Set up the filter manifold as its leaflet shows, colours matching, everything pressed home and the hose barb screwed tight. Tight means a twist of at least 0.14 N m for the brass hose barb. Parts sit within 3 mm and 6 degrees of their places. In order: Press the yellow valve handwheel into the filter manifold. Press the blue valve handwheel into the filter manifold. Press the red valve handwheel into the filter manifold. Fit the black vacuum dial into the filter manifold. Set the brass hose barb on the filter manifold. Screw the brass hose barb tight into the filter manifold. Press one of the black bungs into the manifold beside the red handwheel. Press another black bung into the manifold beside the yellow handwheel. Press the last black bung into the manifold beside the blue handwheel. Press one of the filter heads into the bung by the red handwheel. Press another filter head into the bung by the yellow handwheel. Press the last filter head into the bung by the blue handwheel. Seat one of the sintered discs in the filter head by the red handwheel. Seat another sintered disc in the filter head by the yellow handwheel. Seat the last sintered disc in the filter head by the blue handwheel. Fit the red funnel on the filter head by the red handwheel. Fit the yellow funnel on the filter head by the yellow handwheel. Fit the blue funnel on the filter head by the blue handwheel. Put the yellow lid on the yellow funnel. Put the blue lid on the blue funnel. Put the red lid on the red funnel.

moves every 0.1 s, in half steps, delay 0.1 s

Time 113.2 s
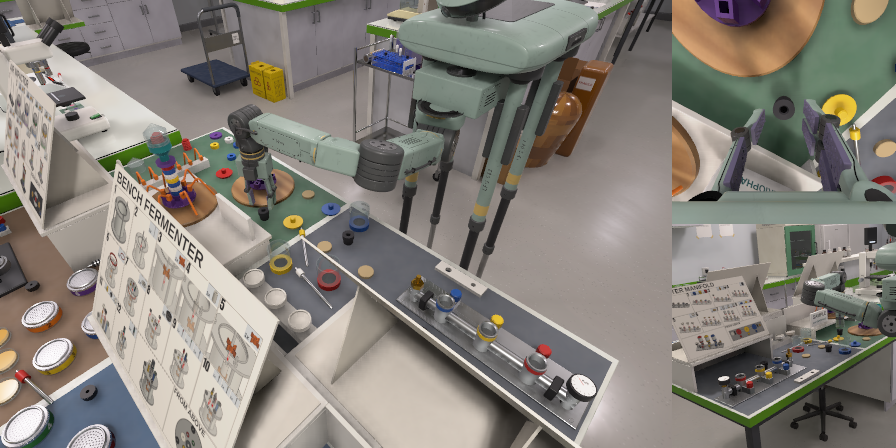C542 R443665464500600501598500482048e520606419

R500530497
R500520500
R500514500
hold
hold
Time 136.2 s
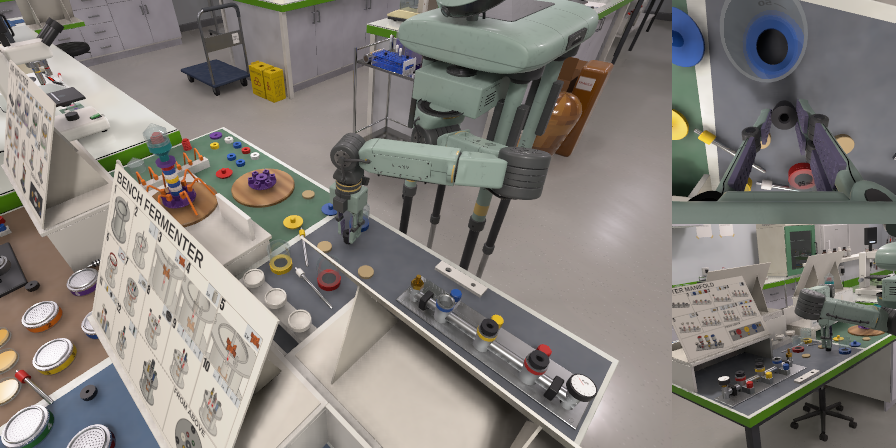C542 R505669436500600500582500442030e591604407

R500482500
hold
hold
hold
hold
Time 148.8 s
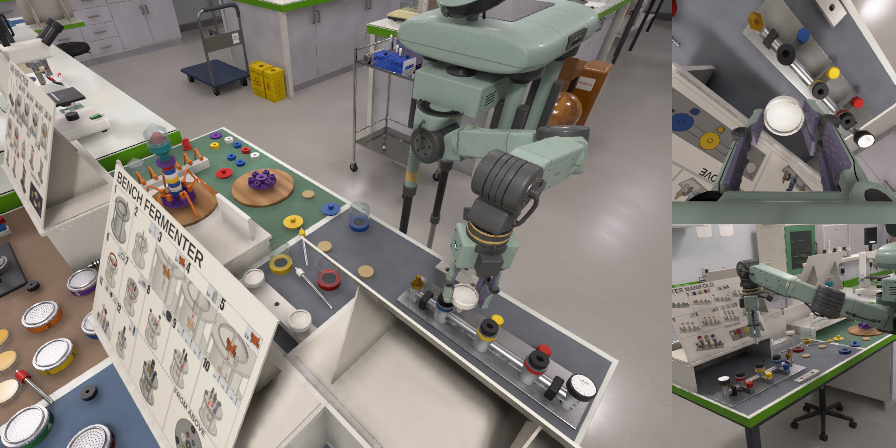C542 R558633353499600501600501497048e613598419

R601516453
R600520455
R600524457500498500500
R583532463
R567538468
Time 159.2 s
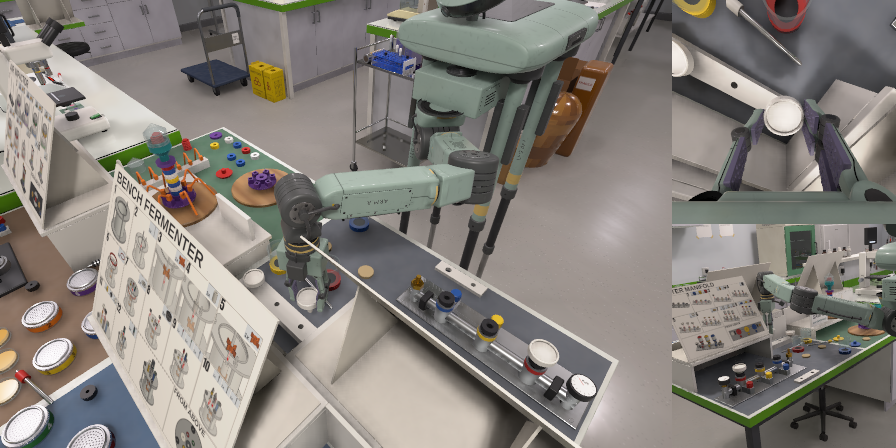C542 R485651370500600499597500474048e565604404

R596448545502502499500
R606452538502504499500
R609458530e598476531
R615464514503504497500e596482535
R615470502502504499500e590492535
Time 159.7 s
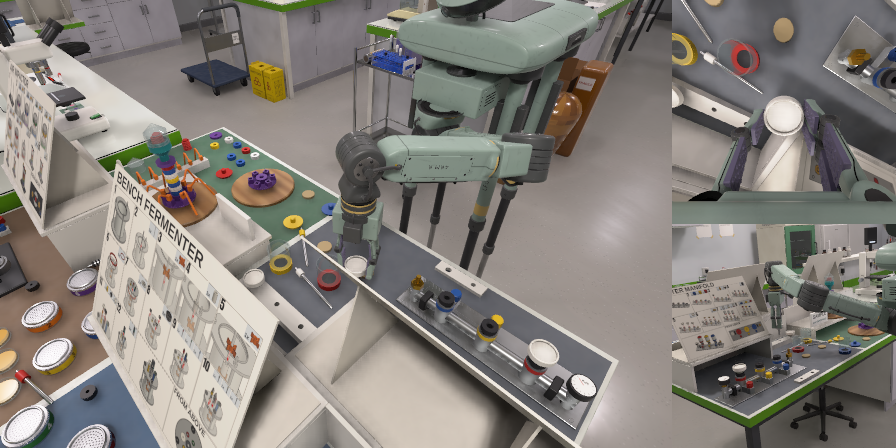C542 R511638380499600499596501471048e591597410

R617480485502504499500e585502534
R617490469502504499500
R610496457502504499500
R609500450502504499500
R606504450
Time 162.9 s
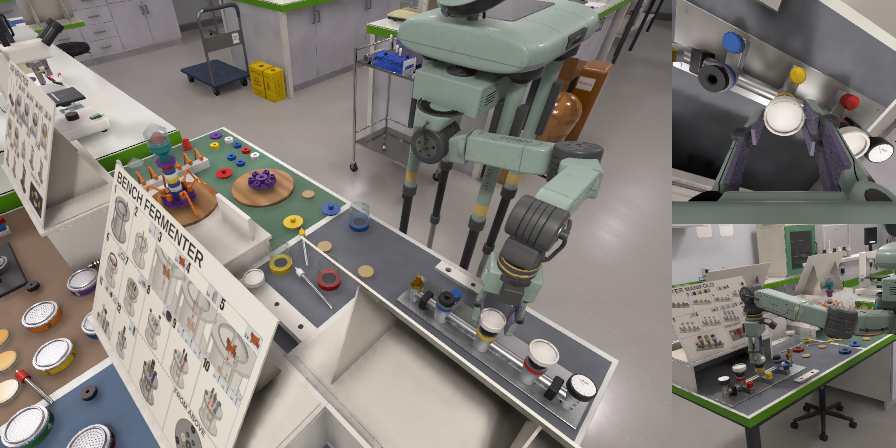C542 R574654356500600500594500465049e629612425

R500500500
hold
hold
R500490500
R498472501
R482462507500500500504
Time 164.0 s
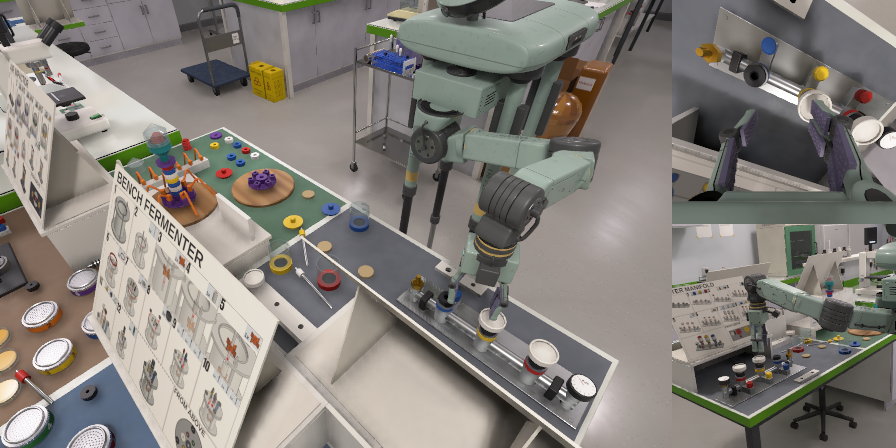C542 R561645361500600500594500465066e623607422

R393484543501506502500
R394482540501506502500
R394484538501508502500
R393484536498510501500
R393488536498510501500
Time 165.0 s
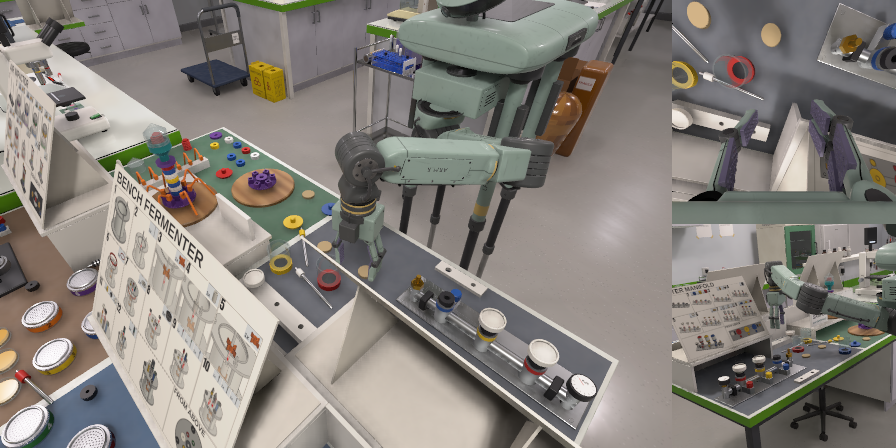C542 R505640380501600500588500452066e588599408

R393522528500508503500
R392518526498508501500
R392518526500508500500
R389520526498508501500
R392526523498506501500
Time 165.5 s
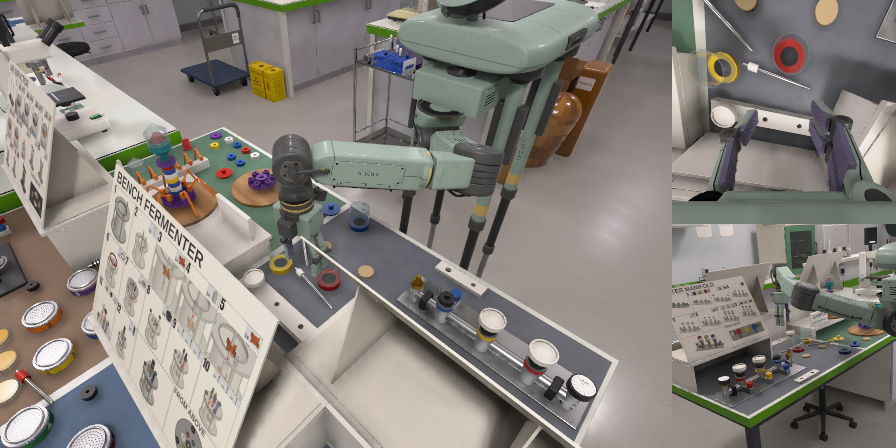C542 R477645388501600501584500445066e563601405

R394530525
R402534523500502503500
R420538519498502501500
R445536511
R468534505
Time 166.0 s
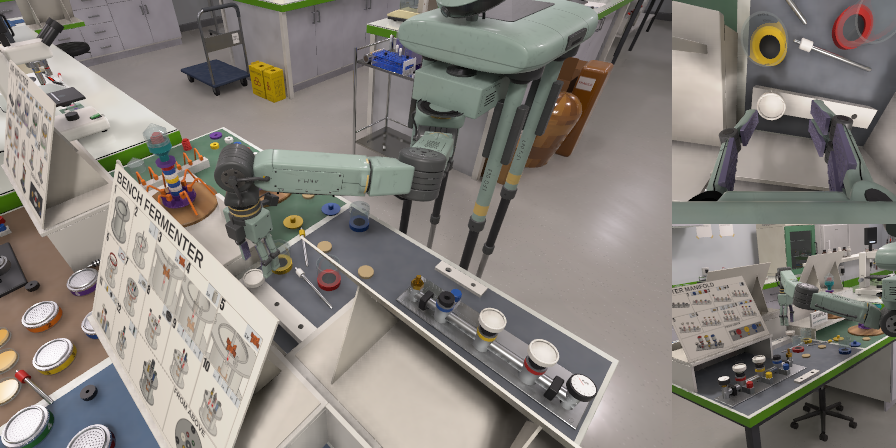C542 R450654395501600500582500442066e536607410

R487524500500500503500
hold
hold
R500500500
hold
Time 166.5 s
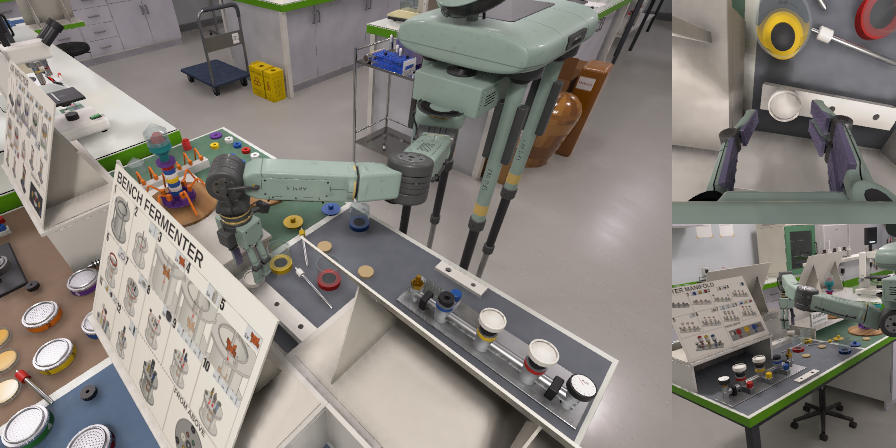C542 R447658395500600500582500442066e535609410

hold
R502516499
R503532500
R503540500
R500534500
R500524500
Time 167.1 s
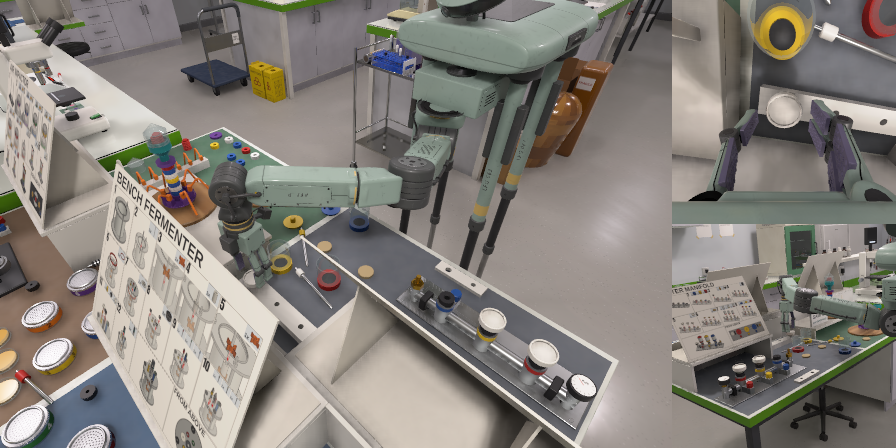C542 R447663395500600500582500442066e536611409

R501516502
hold
hold
R500500500
R500500500500500500474
hold
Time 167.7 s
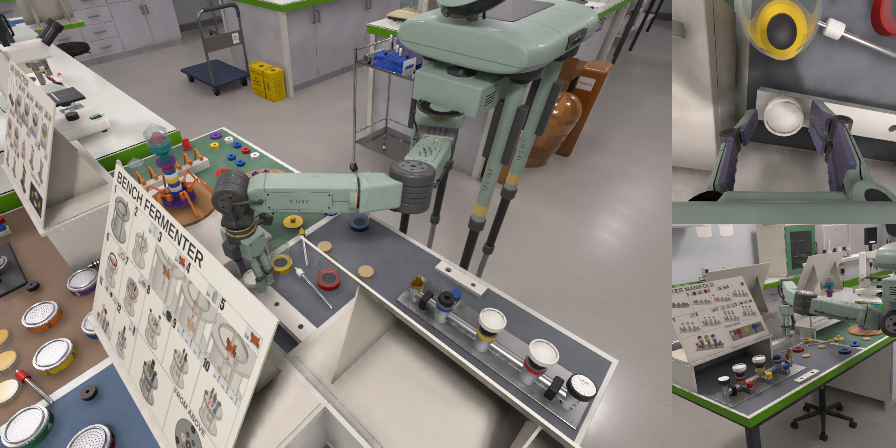C542 R447667395500600500582500442066e537613408

hold
hold
hold
hold
hold
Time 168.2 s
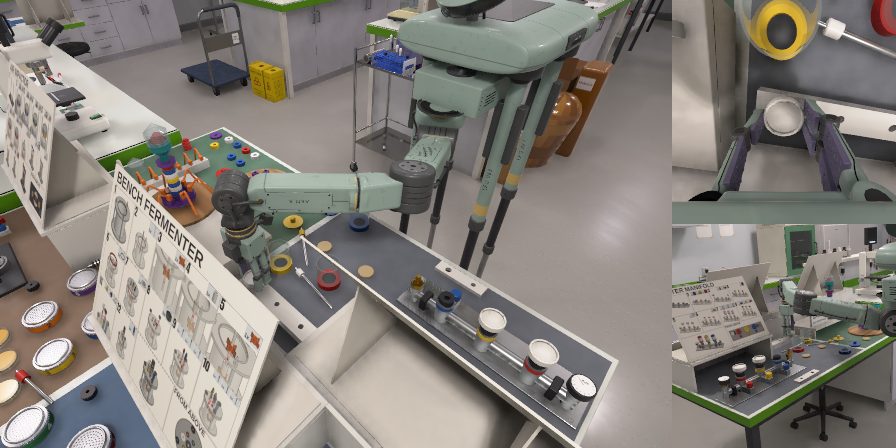C542 R447667395500600500582500442048e537613408

hold
R500492500
R500480500
R498466501
R498456501
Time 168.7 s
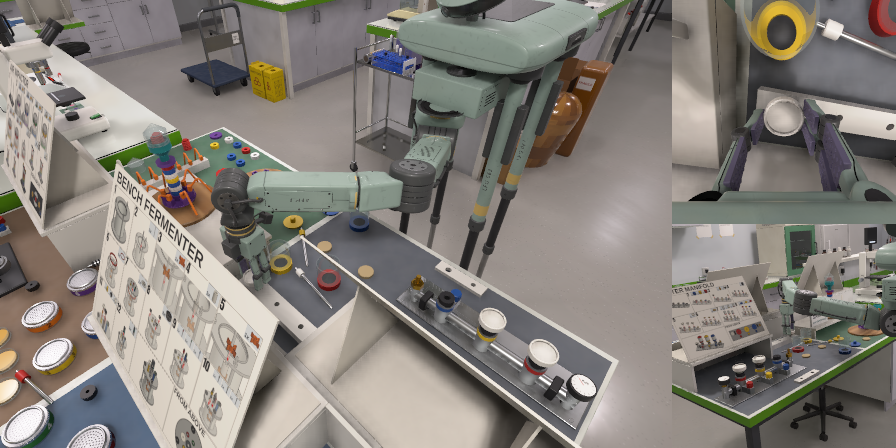C542 R447665395500600500582500442048e536612408

R500462500
R500480500
hold
hold
hold
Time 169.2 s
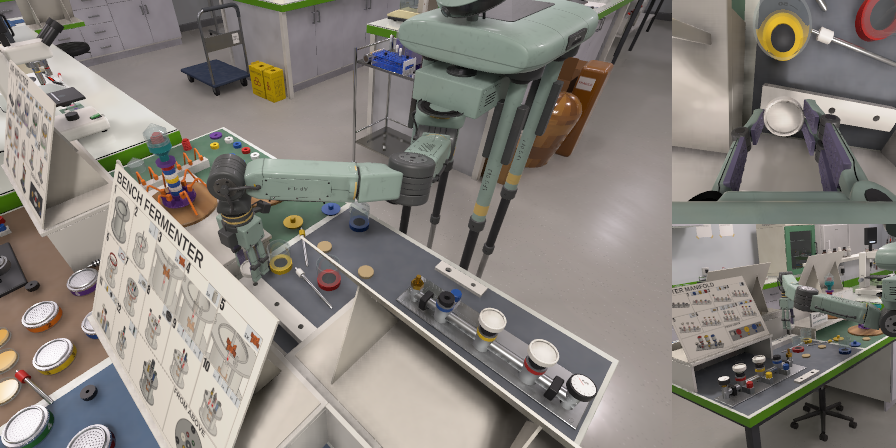C542 R447658395500600500582500442048e536609410

hold
hold
R502502499
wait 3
R516486497
R533474493
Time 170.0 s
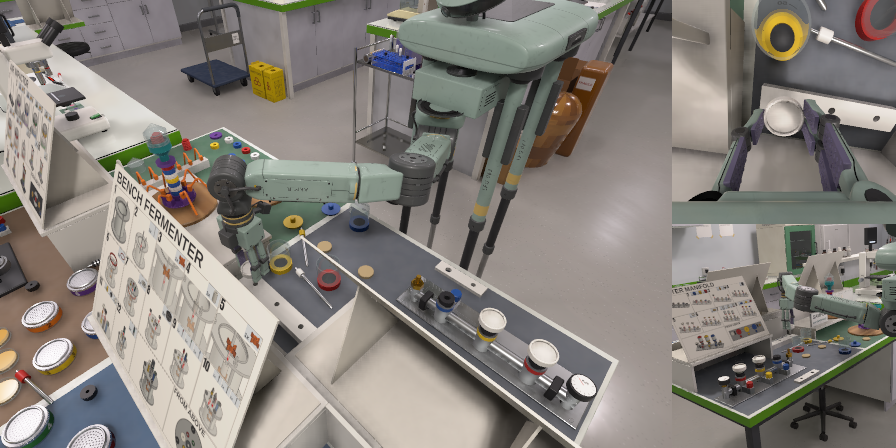C542 R447658395500600500582500442048e536609409

R561462489
R581462485
R596466481
R602468479
R603470478
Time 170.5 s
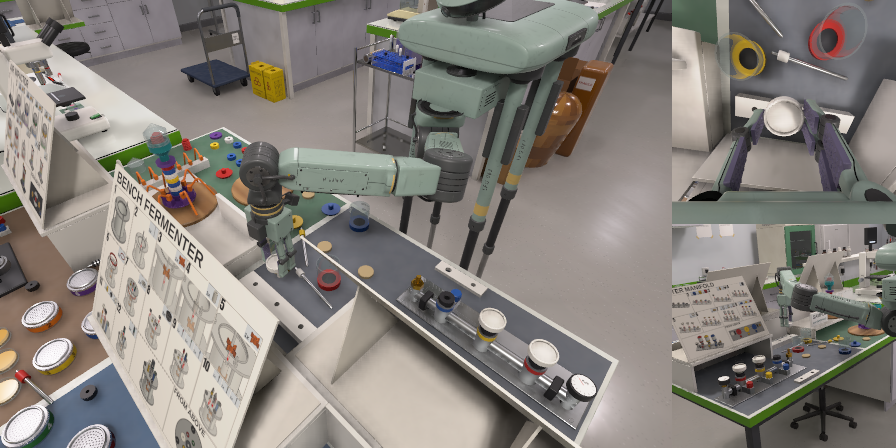C542 R466650392499600500582501442048e552604406

R600470477
R603472478e592482505
R606474478
R606478478
R608484477
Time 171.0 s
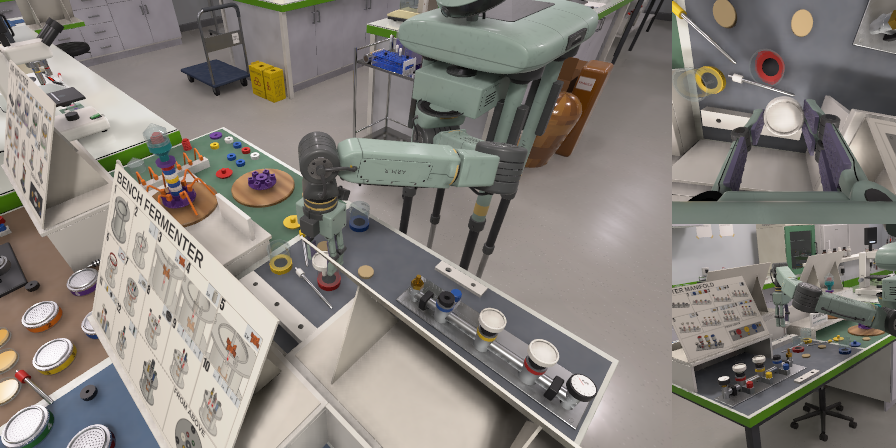C542 R493642386499600500582501442048e577600406

R609488481
R609490485
R608492484
R607496482
R607500480
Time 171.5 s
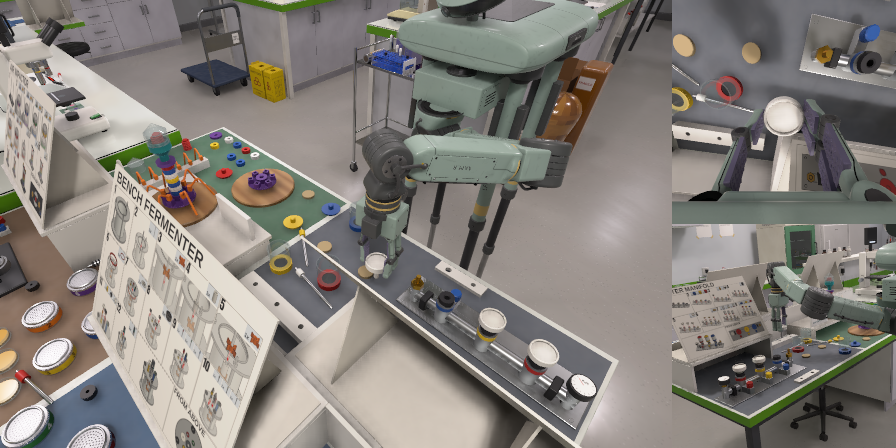C542 R522640381499600500582501442048e602601411

R606502478
R605502476e567508538
R602504476
R587512480
R570522484
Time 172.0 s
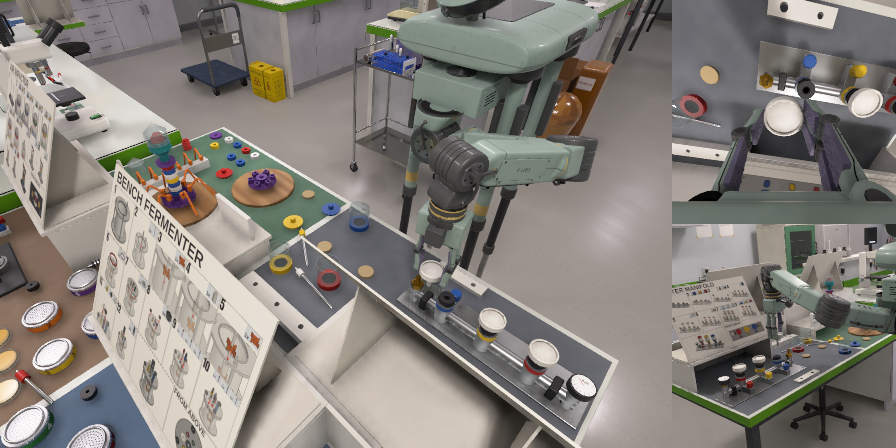C542 R549640375499600500582501442048e621605421

R545526489
R522524495
R507514499
R503506500
hold
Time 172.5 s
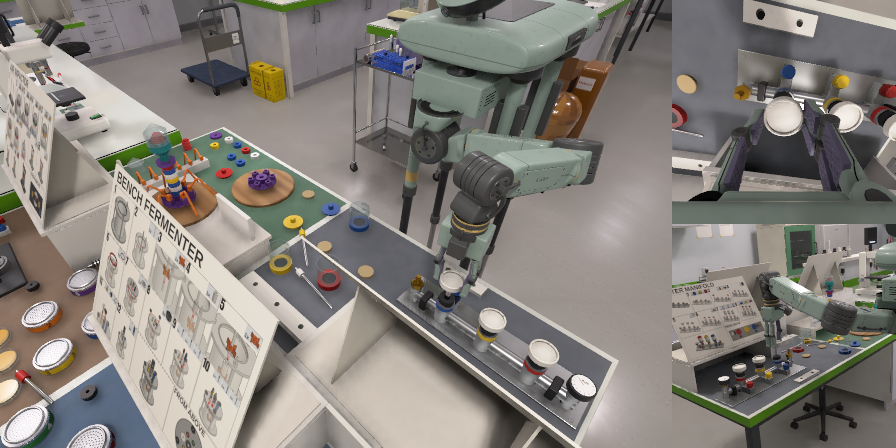C542 R557645373500600500582500442048e627609424

hold
R499504498
R499508498
R500512500
R500514500
R500520500
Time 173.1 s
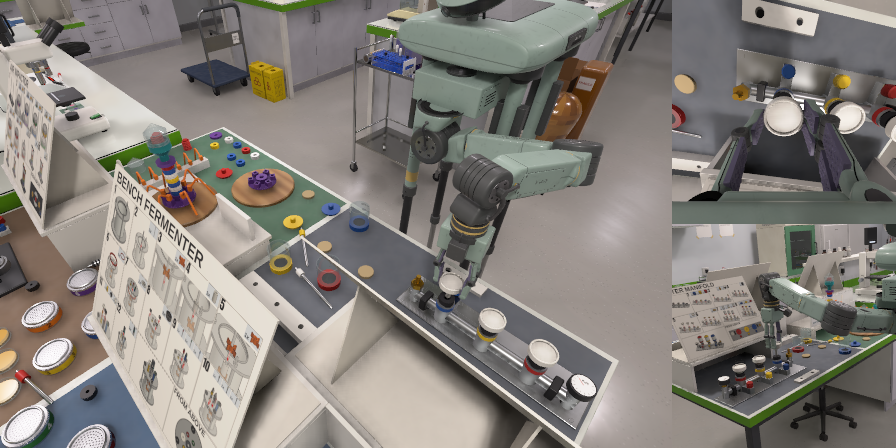C542 R557647373500600500582500442048e628610424

R498526501
R500528500
R500524500
R500518500
R500514500
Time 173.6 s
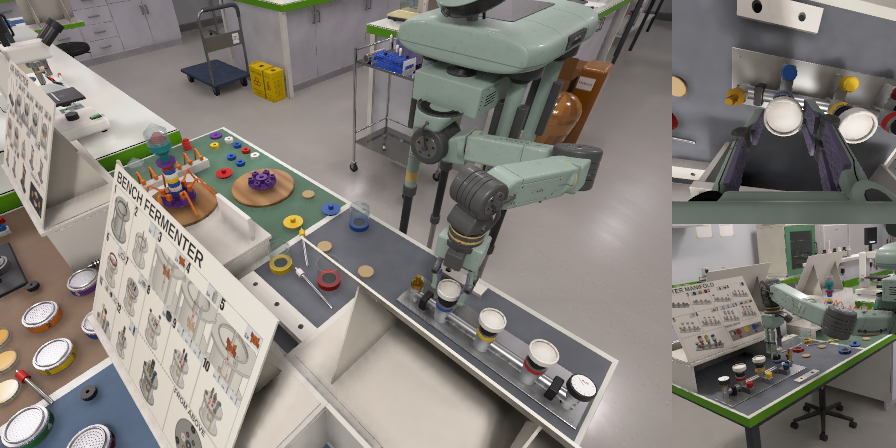C542 R557653373500600500582500442048e628613424

hold
hold
R500502500
R500500500500500500514
hold
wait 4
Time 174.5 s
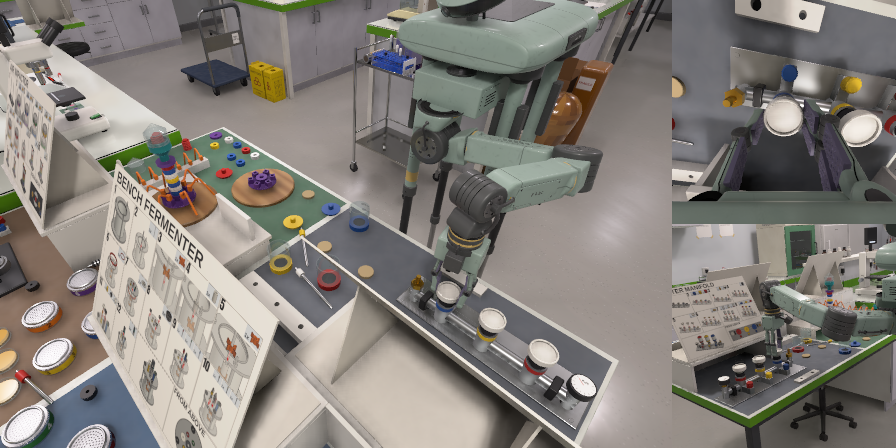C542 R557654373500600500582500442048e629614424

hold
hold
R498498501
R498484501
R497466503
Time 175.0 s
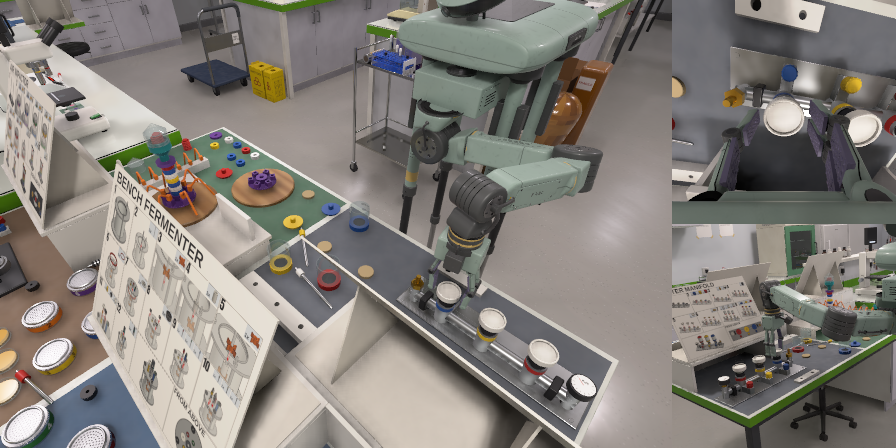C542 R557654373500600500582500442062e629614424

R483456514
R461454532
R441462551500496500500
R427470565500492500494
R418482570502490499500e463466484
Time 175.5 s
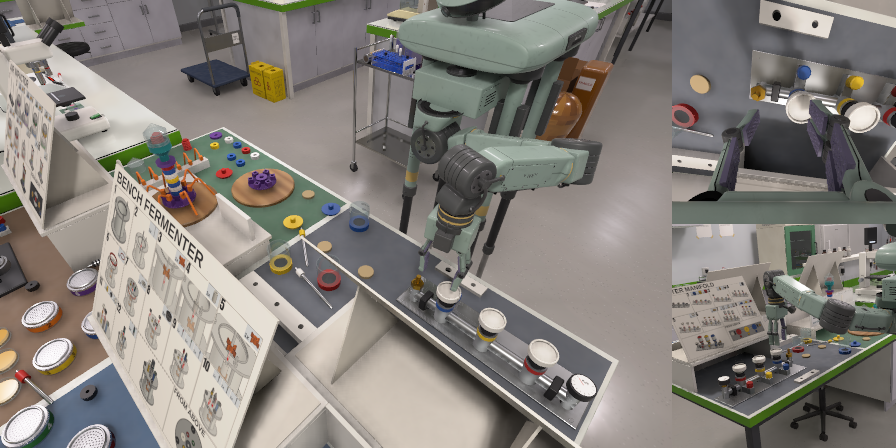C542 R550644379500600500582500443062e625608423

R416492568502488499500e459468482
R416506571500486500500e455474480
R419516571501484502500e455480480
R419526571501484502500
R419532569501484502500
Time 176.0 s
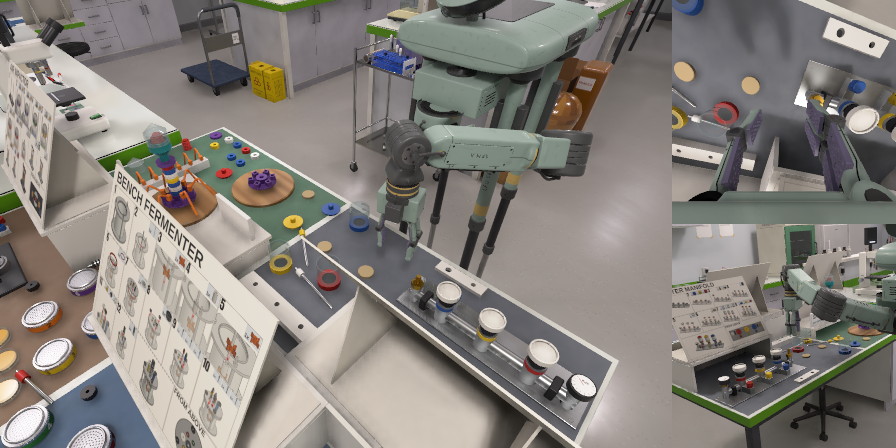C542 R528643398501600500588499453056e614600418

R419534569501482502500
R416534568501482502500e429502467
R418534567501484502500e423518462
R421538567501488502500e418516466
R422544566500490500500
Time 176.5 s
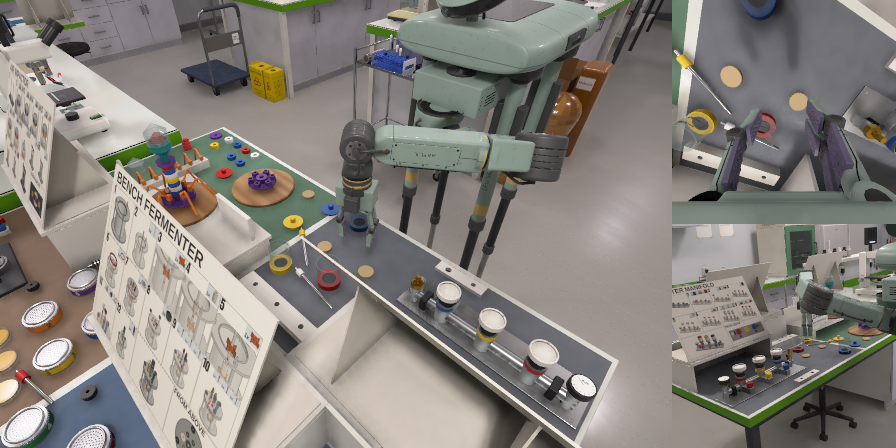C542 R505653417500600500595500468056e592600409

R427546562498490501500
R441546548500494503500
R455546534
R472540520501500502500
R488530510
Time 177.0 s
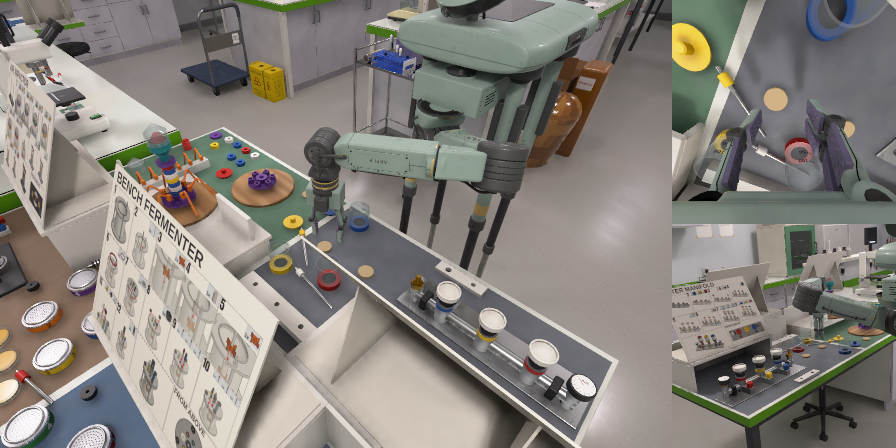C542 R491664430500600500596500473056e577600406

R497516503
R500506500
hold
hold
hold
R498514501
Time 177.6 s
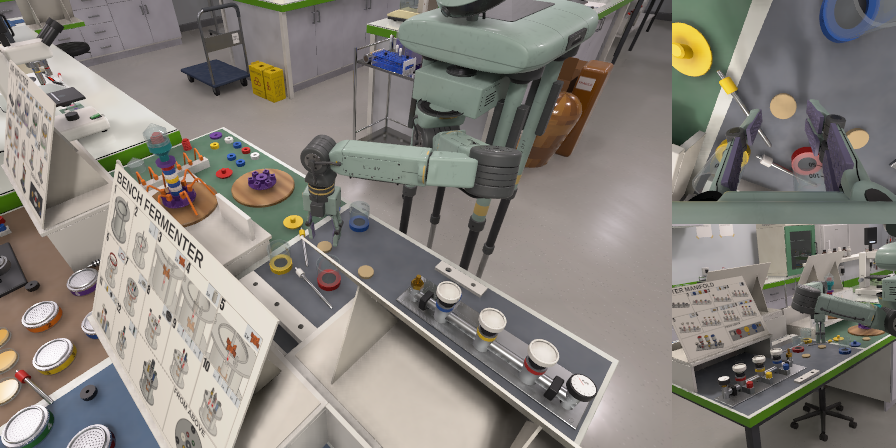C542 R489668431500600500596500473056e575602405

R498530501
R498534501
R500528500
R500520500
R500514500
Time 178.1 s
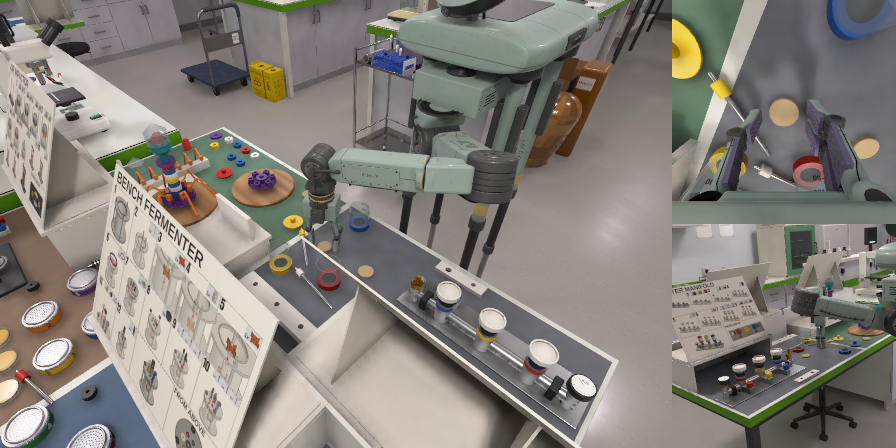C542 R489674431500600500596500473056e574605404

hold
hold
R500500500500500500476
hold
hold
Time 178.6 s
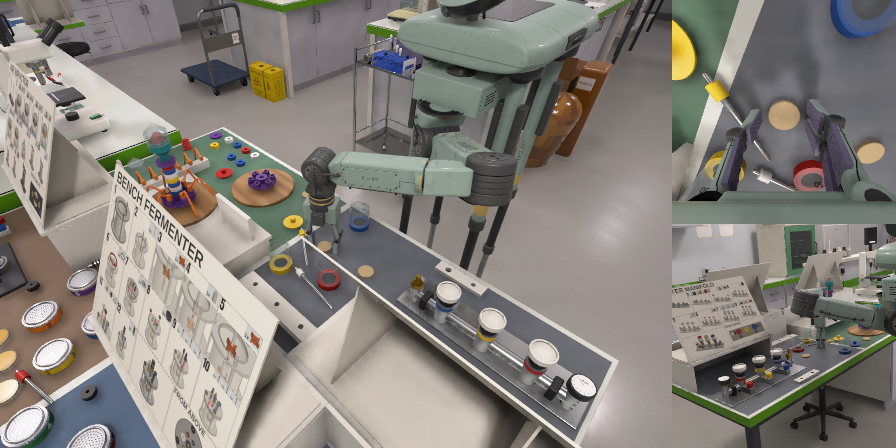C542 R489676431500600500596500473055e574606404

hold
hold
hold
hold
hold
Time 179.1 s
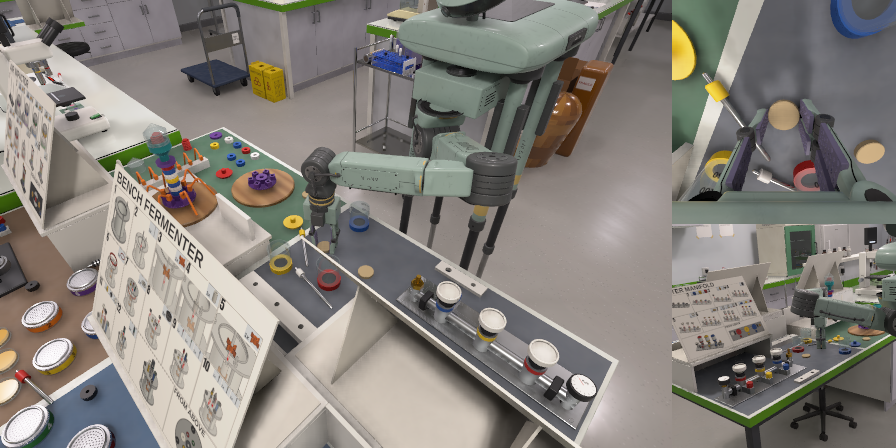C542 R489676431500600500596500473039e574606404

R500498500500500500490
R500490500
R500480500
R500474500
R500474500
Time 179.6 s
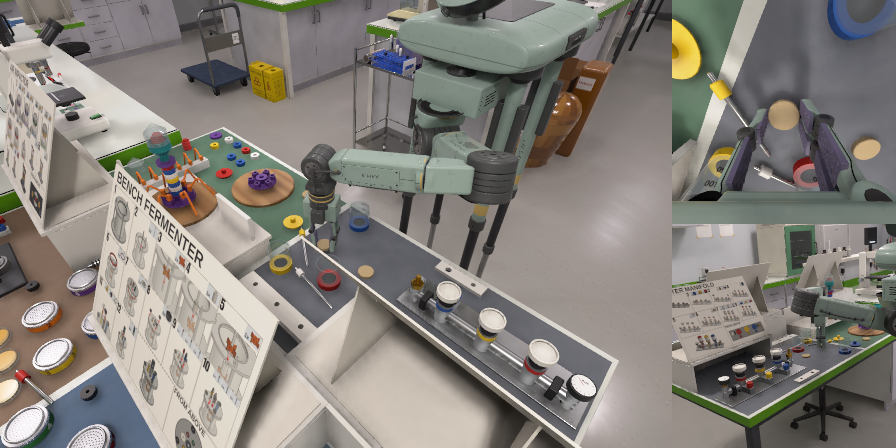C542 R489673431500600500596500473039e574605404

R500482500
hold
hold
hold
R512486490
R527472476
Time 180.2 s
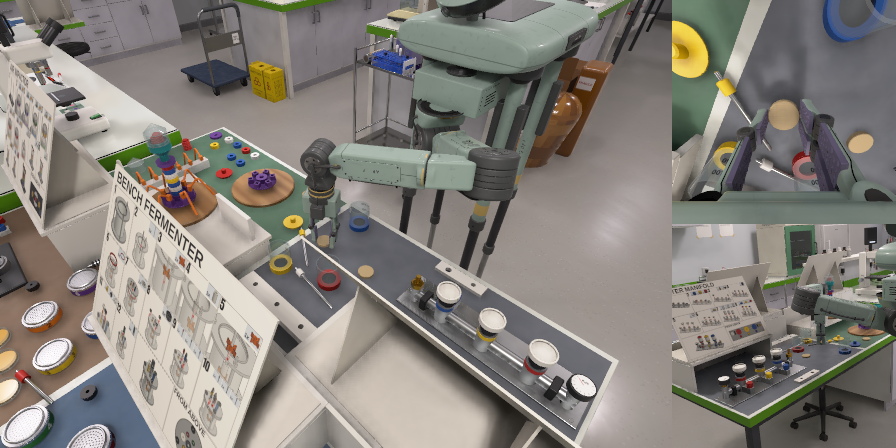C542 R489670431500600500596500473039e575603405

R547464456500498500500
R564464443
R575464431500496500500
R581466426500496500500
R583468427500494500500
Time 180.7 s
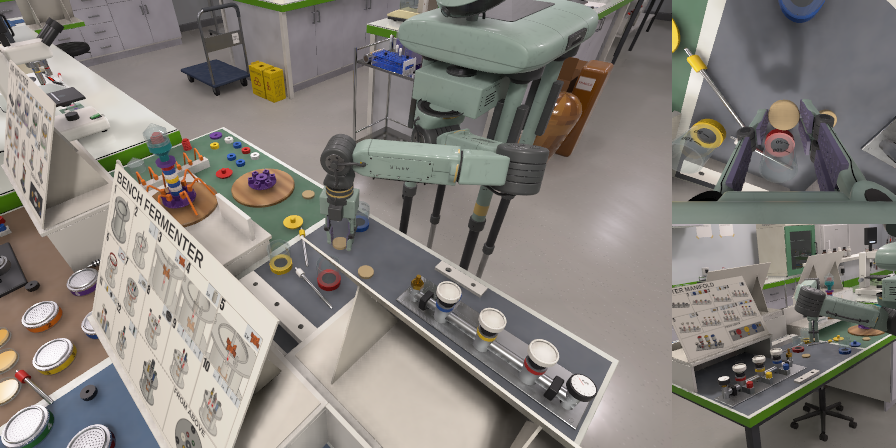C542 R502661419499600500597501475039e592602408

R583468427500494497500e575496532
R583470427500494497500
R580472427499492498500
R581472426499492498500
R581470426499492498500
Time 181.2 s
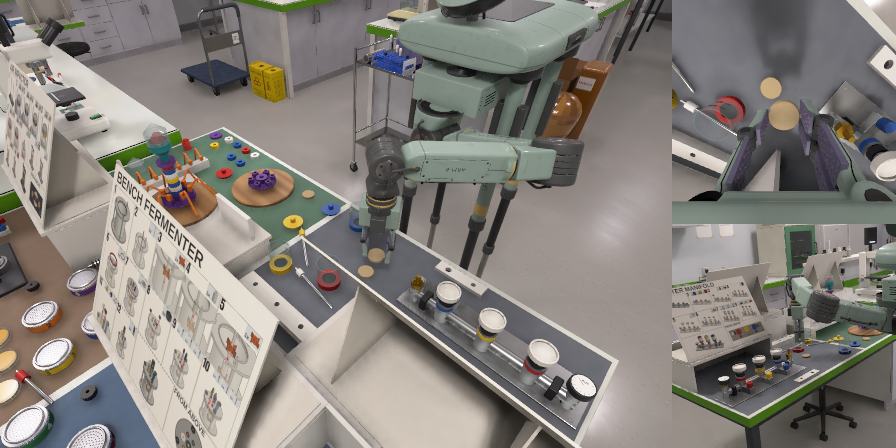C542 R523654400499600501598501480039e612603415

R578476428499490498500
R577480430499490498500
R577484427500492500500
R581484426500492500500
R581486426499492498500e522500518
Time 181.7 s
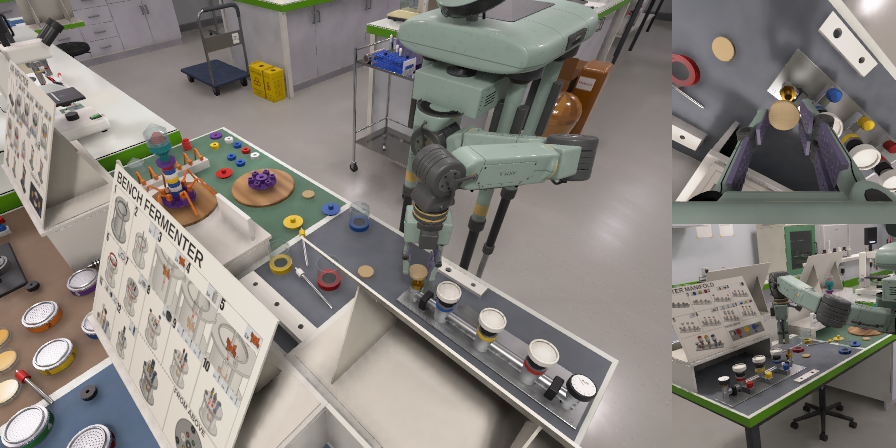C542 R544647381499600501599501488039e622605422

R580488427499492498500e514494514
R582488423499492498500
R583488422499492498500
R584490423499492498500
R586494425499494498500
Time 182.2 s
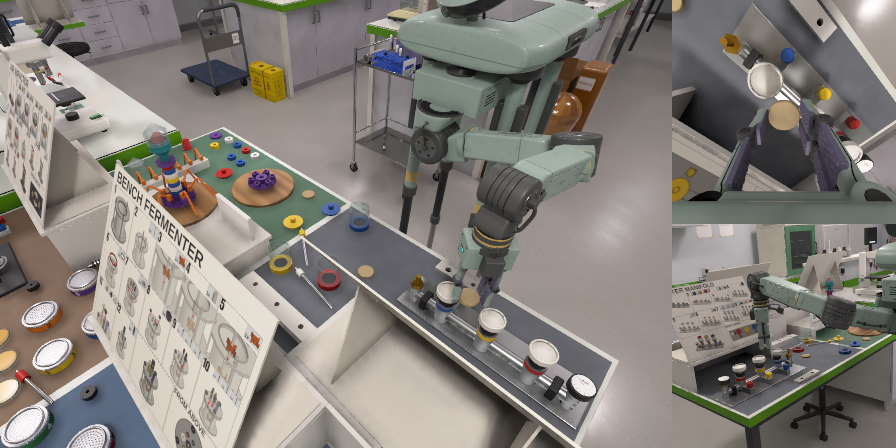C542 R565644361499600501600501495039e626605424

R584498426499496498500
R578502431497496500500
R570508437
R557516446
R535520464
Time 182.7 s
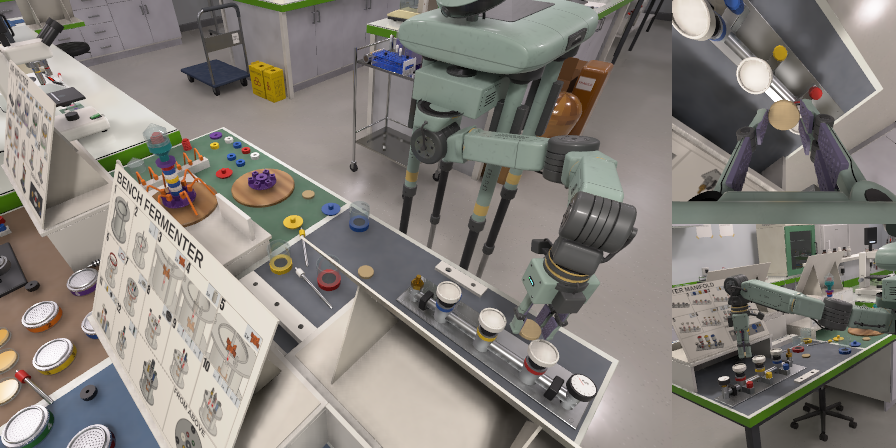C542 R587644343499600501600501500039e623607422

R518524480
R506516492
R502506499499500498500
hold
hold
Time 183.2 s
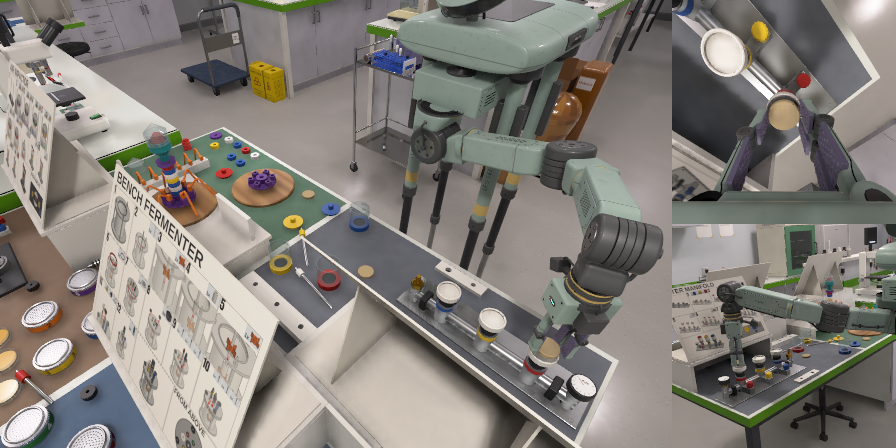C542 R592648338500600500600500500039e622609420

R499498498
hold
R500502500
R501508502
R501512502
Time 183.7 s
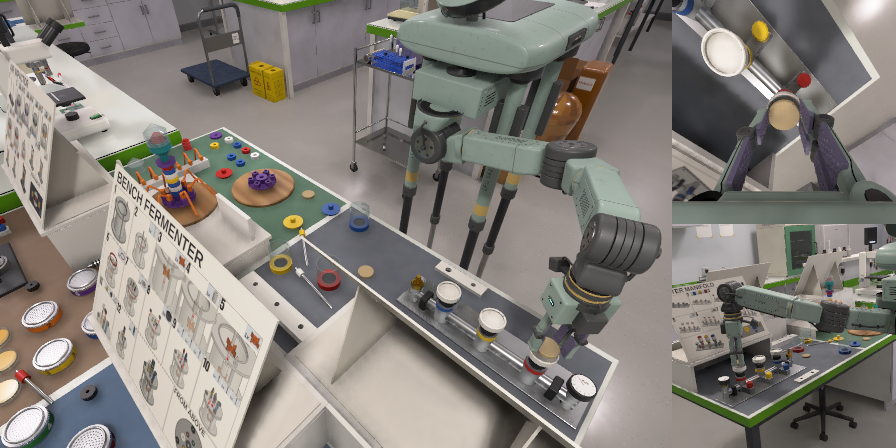C542 R592648338500600500600500500039e622609420

R501512502
R500510500
R500508500
R500506500
hold
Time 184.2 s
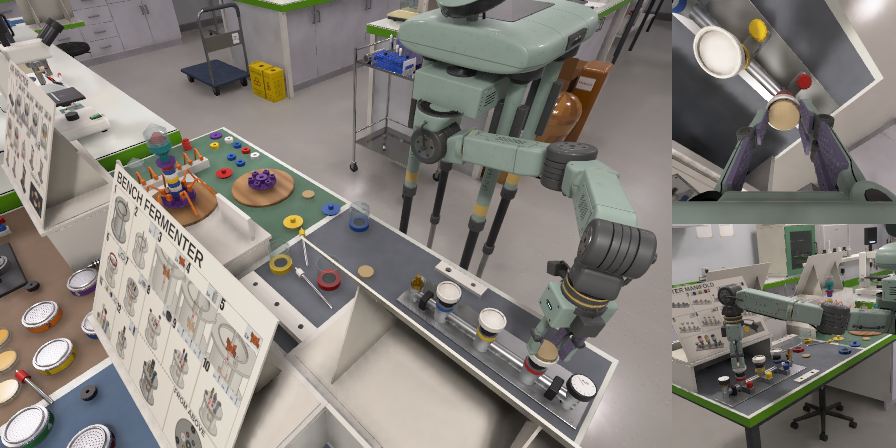C542 R592651338500600500600500500039e623610421

hold
R500504500500500500515
R500504500500500500513
hold
hold
hold
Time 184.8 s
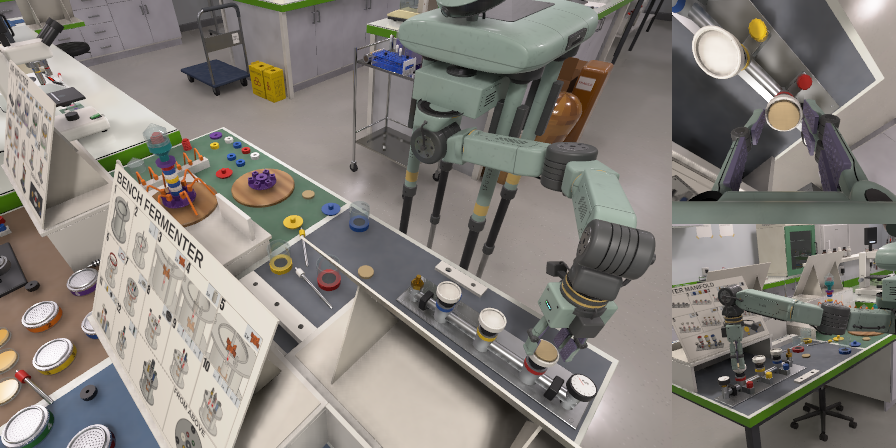C542 R592651338500600500600500500052e623611421

R500498500
R495492504
R490480510
R477476532500500500504
R457480558
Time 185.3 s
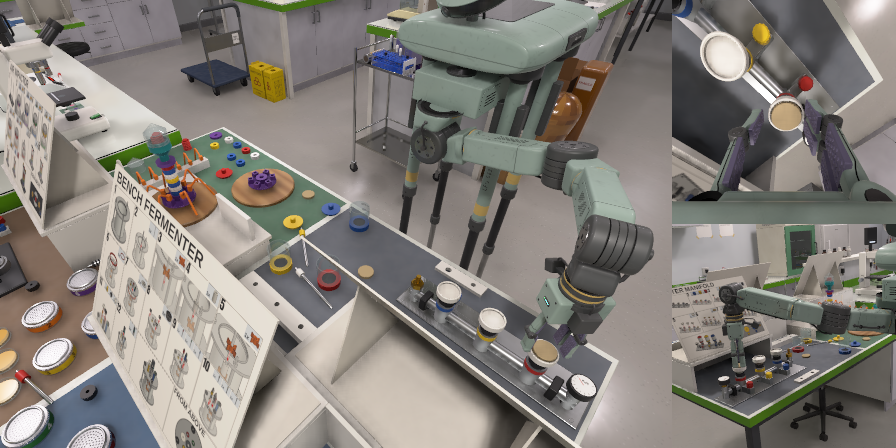C542 R591649340500600500600500500052e624610421

R439490581
R429498594500502500500
R426502596
R428504595503504500500
R429504594504504502500
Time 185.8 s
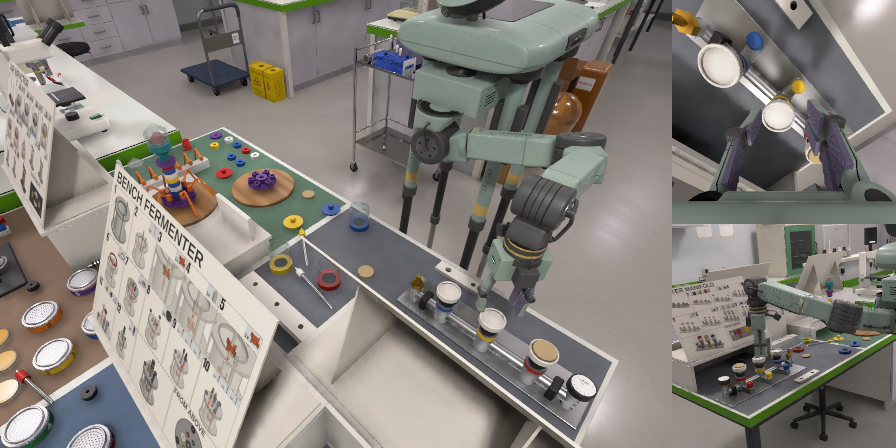C542 R575647361501600499600499499056e631608428

R428506595504504502500
R426506596501504502500
R427508594501506502500e497488503
R425508595501506502500
R426510596503506500500
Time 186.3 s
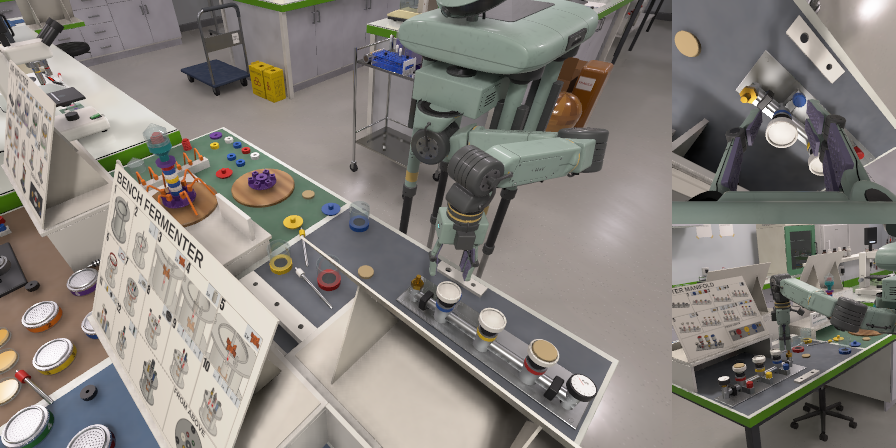C542 R556649386500600499600500494056e633606431

R428508595503508500500
R429508594503508503500
R427508594503506503500
R425508592503506500500e456474471
R424510590501508502500e445468470
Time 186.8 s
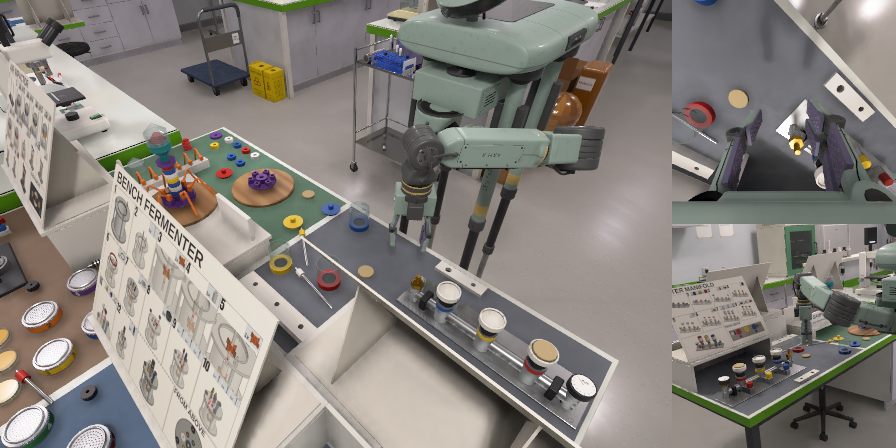C542 R538651410500600499599500489056e627603427

R425510592501508502500e437476464
R425510595501508502500e426504447
R425510595501506502500e414504446
R427510594501506502500e400508447
R425506595501506502500e388504452
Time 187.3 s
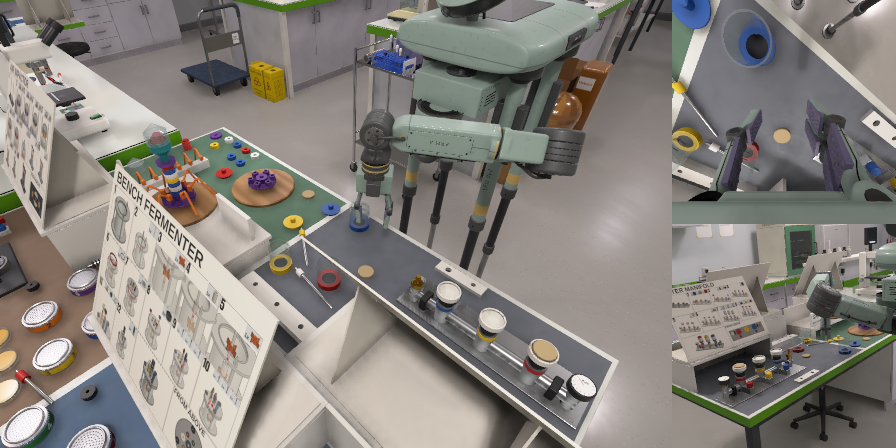C542 R519654434500600499598499482056e609598416

R422506597503508500500e373512452
R425506595503506500500e367508464
R428508592501506502500e369500478
R425510592e359510486
R426514589501504502500e362510499
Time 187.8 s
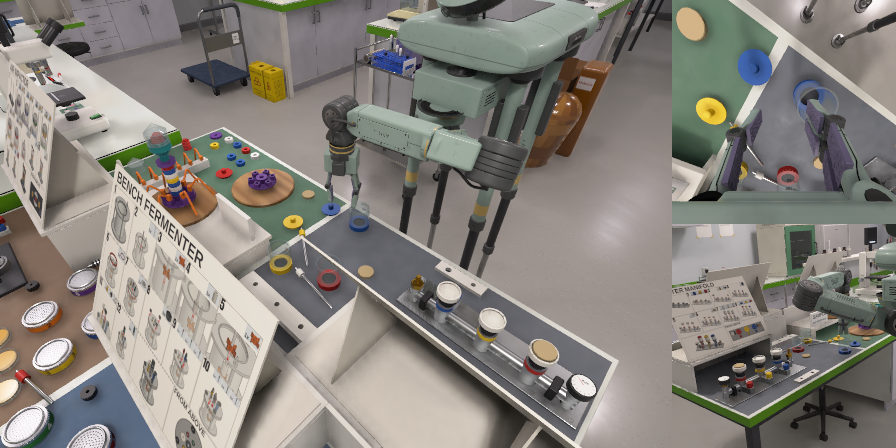C542 R500656458501600499597499477056e576598406

R425516592501504502500e364504513
R429518587501504502500e369516519
R428520589e369522527
R435528582501502502500
R446530570
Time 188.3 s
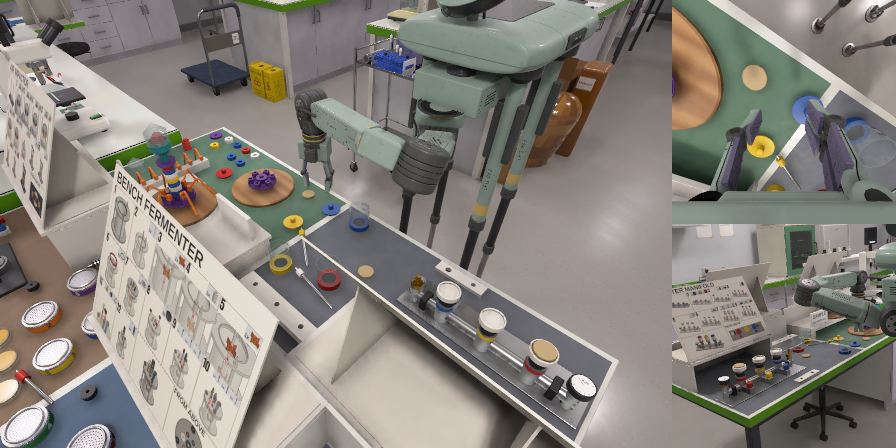C542 R481660481501600500597499474056e541602410

R461530553
R474530531
R487524513
hold
hold
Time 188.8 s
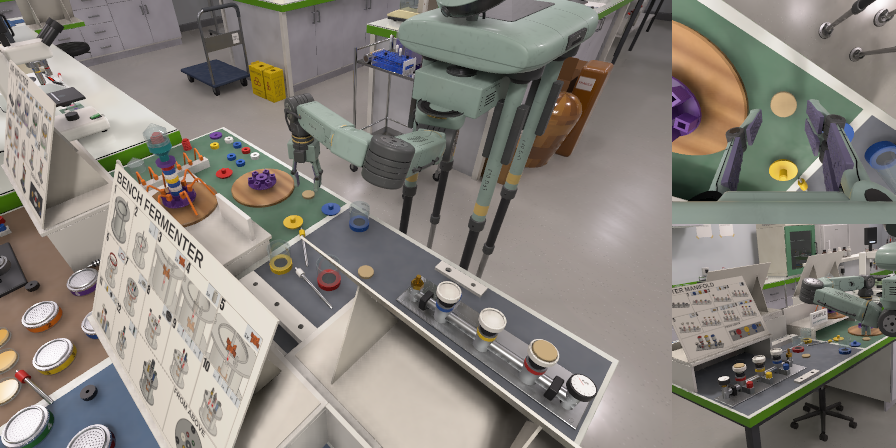C542 R474667491500600500597500474056e525603417

hold
hold
R501516502
R501530502
R501534502
